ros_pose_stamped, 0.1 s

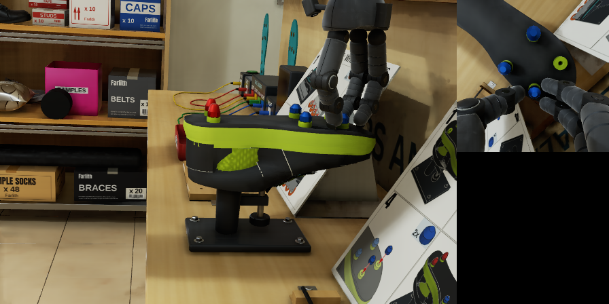R 752 -173 209, 0 0 -100, 79 62 0, 21, tips 0 -23 177, 15 21 178, -15 21 178. Base. Camera 473 -968 359, 14 96 -26, 99 -13 7
pose: {position: {x: 0.7520, y: -0.1729, z: 0.2090}, orientation: {x: -0.436, y: -0.900, z: -0.001, w: 0.002}}
gripper: {position: 0.0214}
thumb: {thumb_x: 0.0000, thumb_y: -0.0228, thumb_z: 0.1765}
index: {index_x: 0.0152, index_y: 0.0211, index_z: 0.1782}
middle: {middle_x: -0.0152, middle_y: 0.0211, middle_z: 0.1782}
base: {forward: 0.0000, left: 0.0000, turn_left: 0.000}

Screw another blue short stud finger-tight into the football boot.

pose: {position: {x: 0.7549, y: -0.1733, z: 0.2096}, orientation: {x: -0.356, y: -0.934, z: -0.001, w: 0.003}}
gripper: {position: 0.0216}
thumb: {thumb_x: 0.0000, thumb_y: -0.0232, thumb_z: 0.1768}
index: {index_x: 0.0152, index_y: 0.0215, index_z: 0.1780}
middle: {middle_x: -0.0152, middle_y: 0.0209, middle_z: 0.1785}
